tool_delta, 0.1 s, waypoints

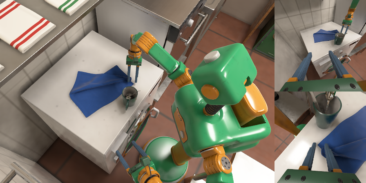R 50 953 592, -2 87 -50, -100 1 5, 30. L 22 782 173, -46 53 71, 84 1 54, 60. Camera 1837, 7 88 48, 100 -8 0

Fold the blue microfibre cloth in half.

R510500483500500500501 L500500500499501501500
